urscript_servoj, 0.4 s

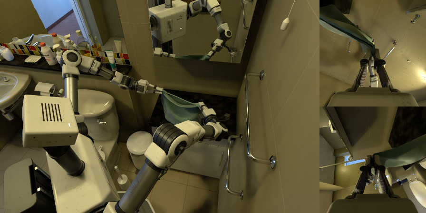R joints 128 -15 77 107 -63 146, 708 77 1084, 32 92 -23, -15 -19 -97, 5. L joints 155 52 119 -95 35 135, 580 295 1091, 70 -70 -14, 39 21 90, 4. Torso joints 605. Camera 210 -459 1866, 29 61 -73, 86 -50 -8
servoj([2.2283, -0.2629, 1.3488, 1.8653, -1.1077, 2.5479]) # right
rq_move(242) # right
servoj([2.7108, 0.9042, 2.0825, -1.6569, 0.6033, 2.3631]) # left
rq_move(245) # left
set_torso([0.605])

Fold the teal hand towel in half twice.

servoj([2.2281, -0.2628, 1.3491, 1.8661, -1.1084, 2.5495]) # right
rq_move(243) # right
servoj([2.7115, 0.9038, 2.0817, -1.6614, 0.6016, 2.3684]) # left
rq_move(254) # left
